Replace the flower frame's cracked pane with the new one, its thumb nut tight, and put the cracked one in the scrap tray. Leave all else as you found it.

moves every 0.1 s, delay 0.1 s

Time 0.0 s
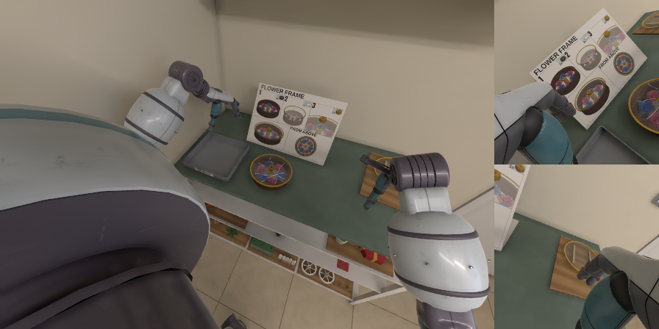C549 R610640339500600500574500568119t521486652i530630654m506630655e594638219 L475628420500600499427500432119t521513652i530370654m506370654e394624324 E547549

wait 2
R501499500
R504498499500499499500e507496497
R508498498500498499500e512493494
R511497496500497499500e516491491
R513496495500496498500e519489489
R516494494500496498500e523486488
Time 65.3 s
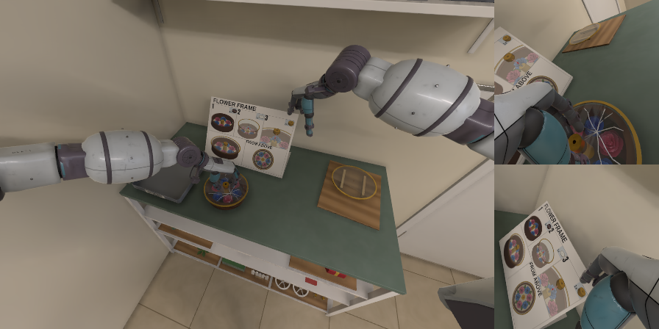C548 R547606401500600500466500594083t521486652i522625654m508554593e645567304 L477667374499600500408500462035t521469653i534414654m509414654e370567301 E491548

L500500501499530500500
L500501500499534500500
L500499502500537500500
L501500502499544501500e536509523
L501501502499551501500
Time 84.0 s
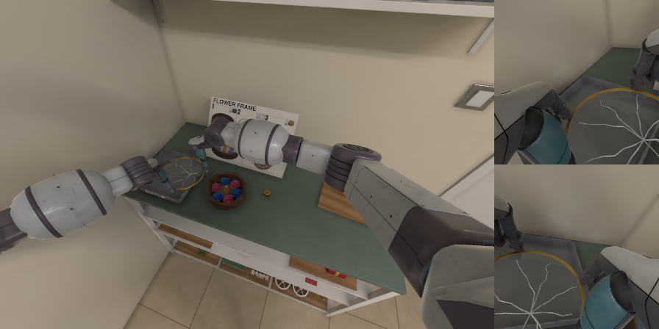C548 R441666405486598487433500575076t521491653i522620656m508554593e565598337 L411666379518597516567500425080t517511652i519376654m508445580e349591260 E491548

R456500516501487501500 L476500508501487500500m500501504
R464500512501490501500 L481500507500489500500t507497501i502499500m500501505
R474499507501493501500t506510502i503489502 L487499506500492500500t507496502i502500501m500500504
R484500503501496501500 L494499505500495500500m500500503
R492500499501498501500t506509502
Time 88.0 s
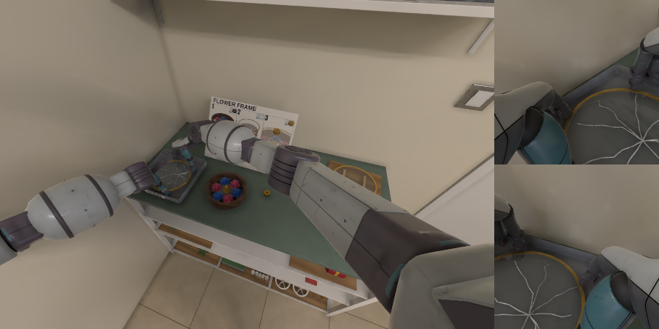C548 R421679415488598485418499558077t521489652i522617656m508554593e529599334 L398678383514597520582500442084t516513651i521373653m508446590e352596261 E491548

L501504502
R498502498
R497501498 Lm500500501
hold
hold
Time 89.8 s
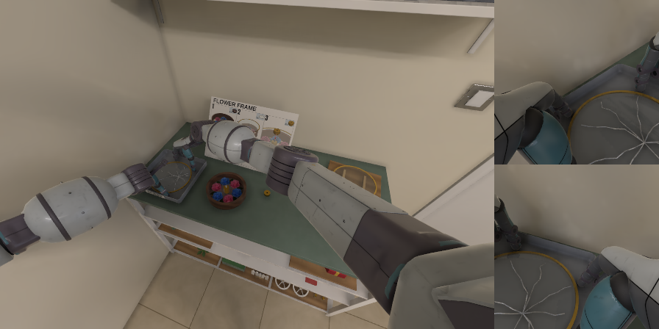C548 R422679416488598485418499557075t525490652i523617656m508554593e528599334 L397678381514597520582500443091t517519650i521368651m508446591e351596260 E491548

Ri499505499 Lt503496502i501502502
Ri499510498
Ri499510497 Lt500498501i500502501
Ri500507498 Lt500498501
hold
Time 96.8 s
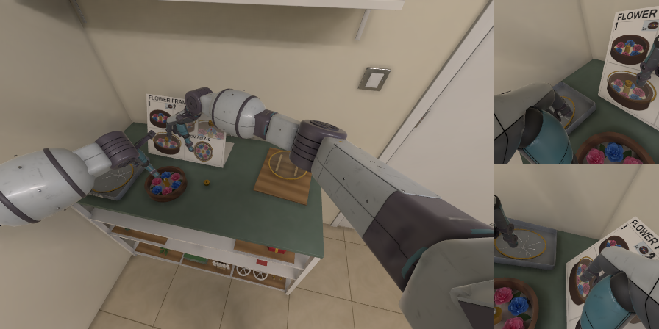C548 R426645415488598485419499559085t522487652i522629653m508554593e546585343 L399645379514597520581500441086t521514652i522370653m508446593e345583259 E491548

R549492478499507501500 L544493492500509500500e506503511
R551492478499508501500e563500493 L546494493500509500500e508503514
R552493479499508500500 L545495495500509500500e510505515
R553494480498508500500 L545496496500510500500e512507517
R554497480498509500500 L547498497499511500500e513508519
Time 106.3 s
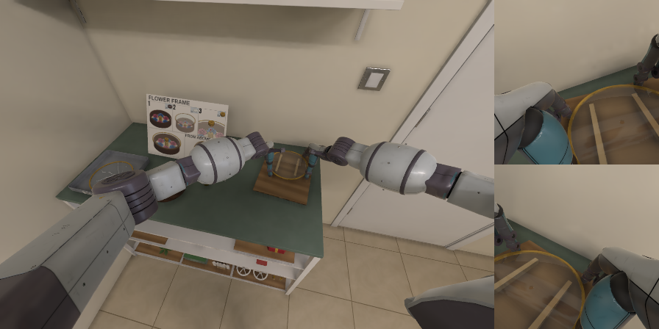C548 R571677410476597503510499599080t522490653i521626654m508554593e645587294 L529677415524597498490500401080t521510653i522374654m508446593e427603315 E491548

R495500500 L505500500t501499500
R495500500 L504500500
R496500501i502499501 L504500500
Lt504499500
R497500500 Lt504498501
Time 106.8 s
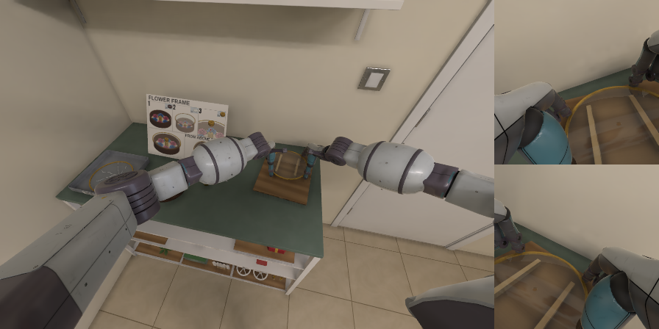C548 R570677411476597503511499599081t520489653i520627653m508554593e645587294 L531677415524597498490501401081t519510652i521374654m508446593e428603315 E491548

Ri503498501 L502500499t505498501
Rt503501501
Rt504501501i503497501 Lt506498500
R497499500 L503499500t506497500i502502500
R497498500i503497501 L503498500i502502501
R496495500t504502501 L503494500t506495501e499495503
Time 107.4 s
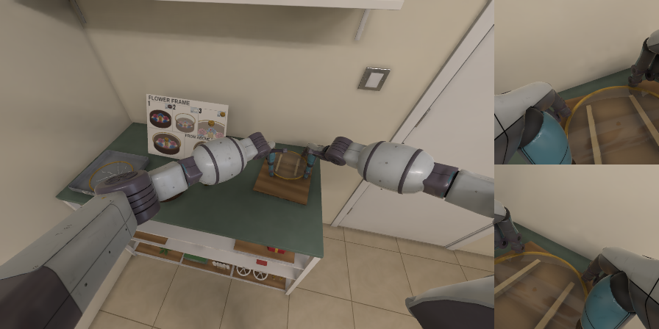C548 R570677411476597503511499599081t520489653i521627653m508554593e645587294 L531677415524597498490501401081t520511652i521374654m508446593e428603315 E491548

R496491499t504502501i503497501 L503491499e498493503
R496488499 L503487500
R496487500t504502501i503495502 L503487499t506496501i502503501
R497490500i503494502 L503489499
R497493500t505502501i504492503 L504493499t507497501i502503501
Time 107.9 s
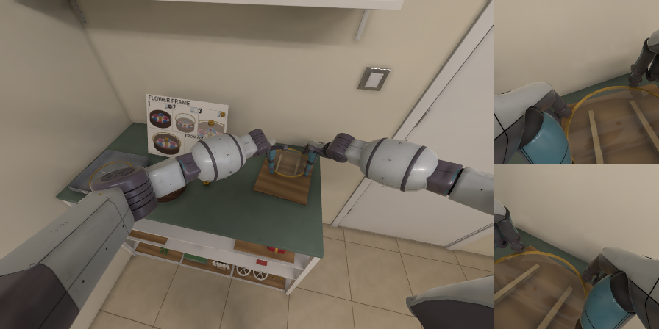C548 R570673411476597503511500599081t520490653i521628653m508554593e645585294 L531672415524597499490501401079t520509652i521373654m508446593e426601317 E491548

Ri503491503 L504496500t507497501i502504501
Rt505502501i503490503
R496499499i503489503 Li502504501
Ri503489503 L504498499i501505501
Ri503489502 Li501506501
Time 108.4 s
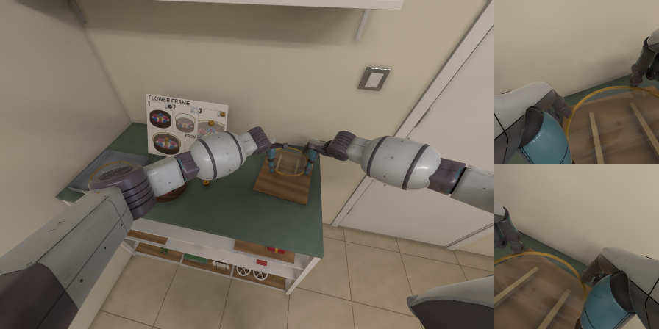C548 R570671411476597503511499599081t521488652i522625654m508554593e646585294 L531671415524597498489501401080t521510652i522375654m508446593e425600317 E491548

Rt504504502i503488503 Li501507502
Rt504505502 Lt508495501i502508502
Rt504506502i503488503 Li502509503
Rt504507502 Li503510503
Rt504508502i503487502 Li502511503
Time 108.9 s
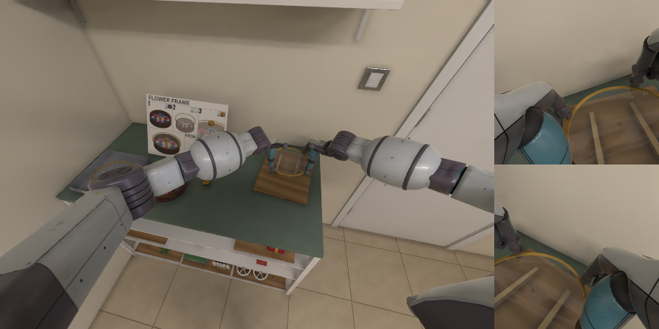C548 R570671411476597503511499599081t521487652i522622655m508554593e646585294 L530670415524597498489501401079t521511652i521378655m508446593e425600317 E491548

Li502512502
Rt504509503i503488503
Ri503488503
R494497498t505510503 L503496498i502510502
R492494496t505511503 L502493497i502510502
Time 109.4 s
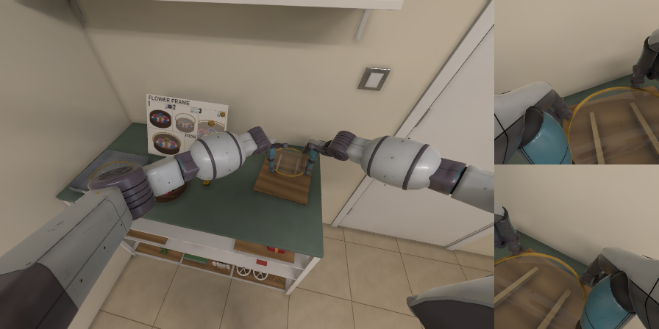C548 R570671411477597503511500599081t521487652i521621655m508554593e646585294 L530670415523597498489501401078t522511652i521381655m508446593e425600317 E491548

R489489494 L499487494i503511502
R486485490t506511503 L495484490
R480483485 L489482486
R474484480t506512503i504487502 L484483481e471494495
R467489476500500500500 L477488476499501499500i502510502e465495491
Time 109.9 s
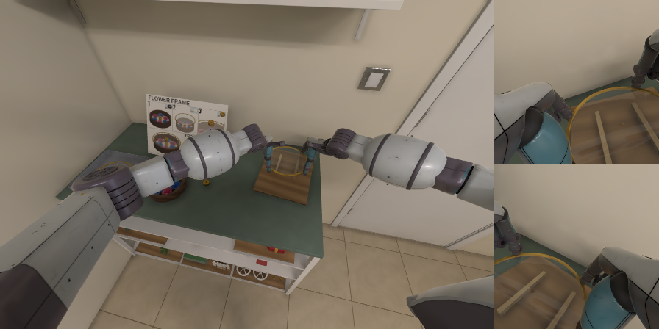C548 R565664406477597503511499599080t521488652i521622655m508554593e648583293 L525664410523597499490501401078t522511652i522381655m508446593e418599315 E491548

R462493473i504487503 L471492473e461498486
R457496471500500501500t506512503e494507504 L467496471e459501481
R455498470 L465499470t506494501e458500479
R453499471t506512503 L463500471499501500500e458498478
R451500472500500500500 L461500472e459496476
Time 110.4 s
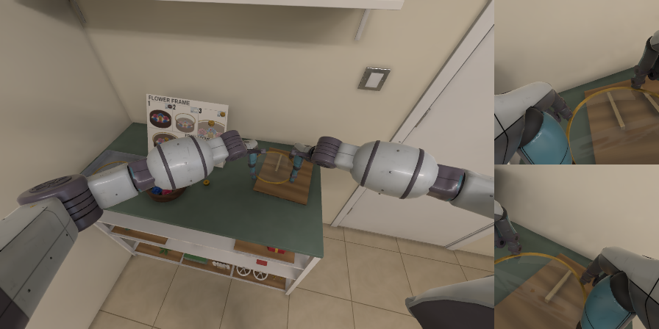C548 R547661392476597504512499599079t521489653i522622655m508554593e647585293 L507661396524597499489502401078t522511652i522381655m508446593e397598307 E491548

R450500474t507512503 L460499475e460495475
R449500477t507513503 L459499477499501499500e462493474
R448501479499500501500 L458500479e463492474
R447499481t507512503 L457500481499502499500t506495501e464490474
R447499482500500500500t507510502i503487502 L457500483e467488474
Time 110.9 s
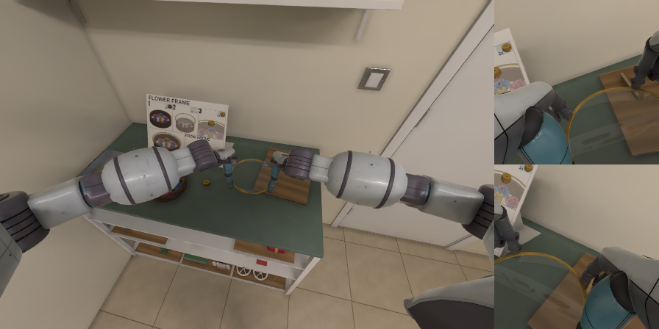C548 R523661380476597504514499599078t521490653i522622655m508554593e637595299 L483661385524597499488502401077t522511652i521380655m508446593e375595293 E491548

R446499485 L456500485e469487474
R445499488500501500500t506509502i502487502 L456498488499501500500
R445501489t506509502 L455500490
R445499492t506508502e455521519 L454499493499501499500
R445499494501500501500t507507502e453517520 L454499495t506495501
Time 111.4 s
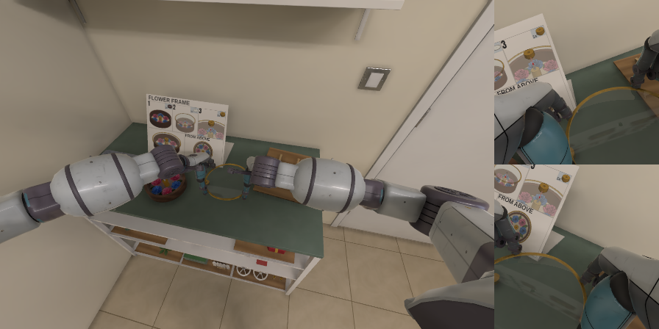C548 R497662373477597504515500599079t521488652i521621655m508554593e618608308 L458661378523597498486501401077t521511652i521380655m508446593e358588278 E491548

R445499496501501501500t506507501e451516519 L454499497500501499500
R445501497e449516517 L454500499500502500500i503511502
R444498501t507507502e447513517 L453499502
R444498503500500500500i504489503e447511516 L453500504
R445500504500501500500e446509514 L454501505499501499500
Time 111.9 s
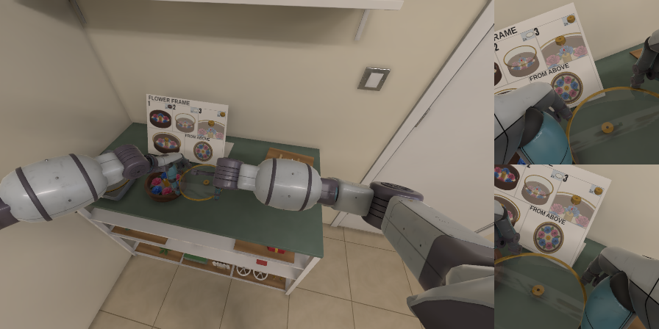C548 R471662372477597505517499599080t521487651i521620655m508554593e594616317 L431661378523597497484501401077t521511652i521381655m508446593e347579266 E491548

R445499506e446506512 L453499508
R445498508e447503511 L454499510500501500500i504510502
R446499509500500501500e447501510 L455500511
R450501509500501501500e450500508 L458501511t505495501
R454500510i504490502e454498506 L462502511501501500500
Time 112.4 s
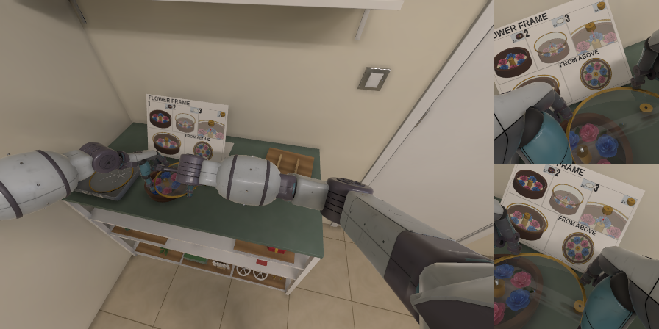C548 R445662376477597504519500598080t521486651i522619656m508554593e567618323 L405661383523597496482500402077t521511652i522381655m508446593e342573261 E491548

R461503509501500501500i504491502e461499503 L469505510
R468506507e469500501 L476507508
R476508505t506509502i503492501 L485508506t504495501
R483507504 L492508504i502510502
R489505502t505508502i502492501 L497507502500501500500
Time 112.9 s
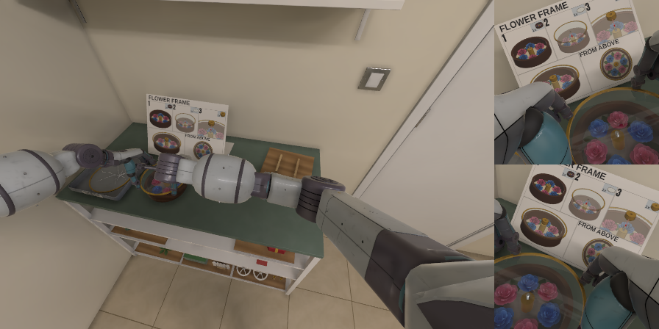C548 R429665380477597505520500598080t522486651i522619655m508554593e550618324 L390664387524597496481501402077t521511652i522381655m508446593e342573260 E491548

R492503501t505508502 L500505501
R494501500i502491502
Ri503490502
hold
Ri503489502
Rt505508502
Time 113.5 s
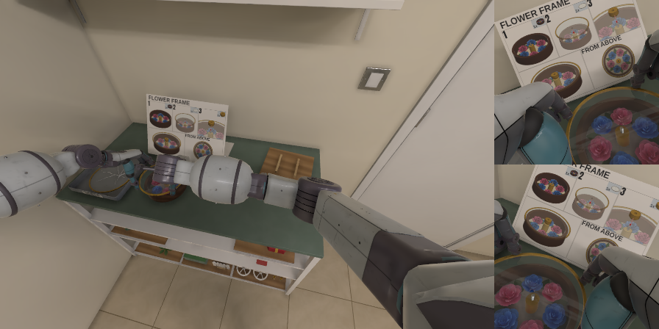C548 R428667381477597505520499598079t521487651i522619655m508554593e547618324 L389666388524597496481501402077t521510652i522381655m508446593e343575261 E491548

Rt504508502
hold
hold
hold
hold
hold
hold
hold
hold
hold
Rt504508502
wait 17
Ri502489502
hold
hold
hold
L504500500
hold
Ri504490503
R497499500500500500500
hold
Ri503489502
Ri503490502
Ri503492502
Rt505508502i503492502
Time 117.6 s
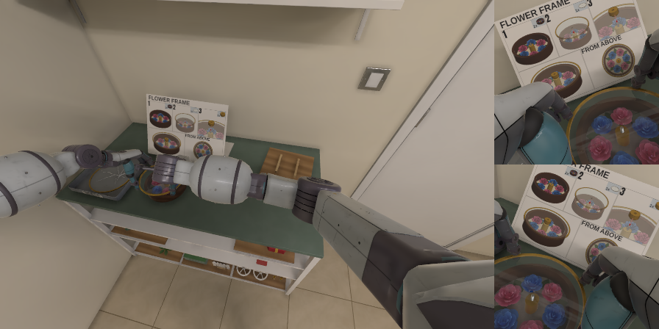C548 R428667381477597505520499598080t521487651i522620656m508554593e547618324 L388666388523597496481501402077t521510652i522381655m508446593e343575261 E491548

Ri502492502
Ri502493501
hold
Ri502495501
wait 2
R497500501i502493502 L505501500
hold
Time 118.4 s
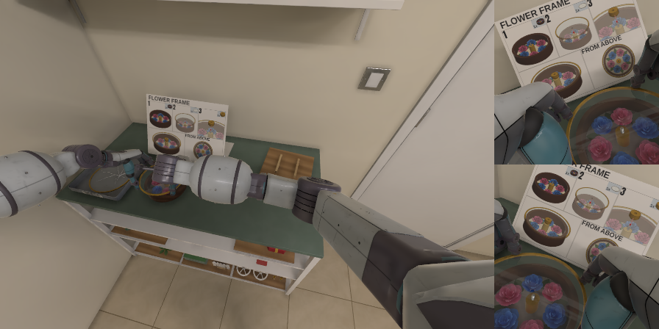C548 R427667381477597505520499598080t521488651i522621655m508554593e547618324 L389666388524597496481501402077t521510652i522381655m508446593e343575261 E491548

R498501501i503492502 L505502500
R498502501 L505503500
R499504501t506507501 L506504501
R498504501 L506505501
R498504501 L506505500
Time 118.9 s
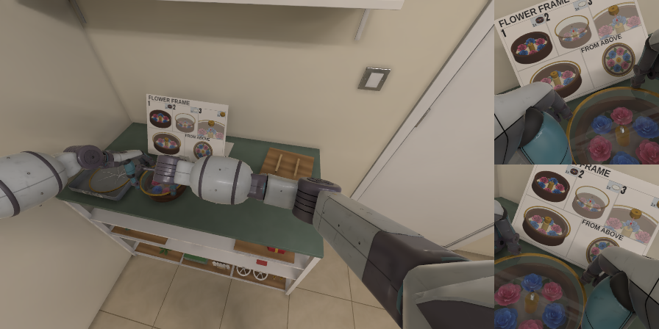C548 R428668381477597505520499598079t521488651i522621655m508554593e547619324 L389667389524597496481501402077t521510652i522381655m508446593e343575262 E491548

R498504501t506505501 L505505500
R498504501 L505505499
R497504500i502491502 L505505499
R497503500t507505501 L504505499
R497504500
